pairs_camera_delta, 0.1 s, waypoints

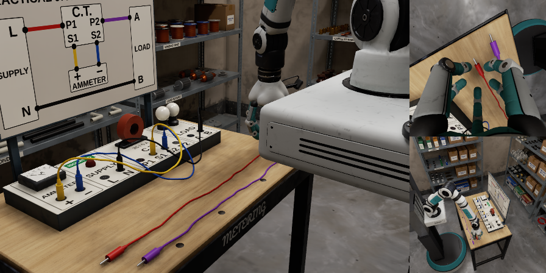R 172 -13 1158, 4 90 43, -43 40 -81, 49, tips 0 -32 147, 31 -10 147, 20 27 146, -19 26 147, -31 -10 147. Base. Camera 1267, -1 -93 -36

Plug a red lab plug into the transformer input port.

position x=-4 y=+13 z=-2 rotation rx=+0.0 ry=+5.3 rz=+2.0 grip=+1 thumb thumb_x=+0 thumb_y=+0 thumb_z=+1 index index_x=+0 index_y=+0 index_z=+0 middle middle_x=+0 middle_y=+0 middle_z=+0 ring ring_x=+0 ring_y=+0 ring_z=+0 little little_x=+0 little_y=+0 little_z=+0 | base forward=+1 left=+0 turn_left=+0.0
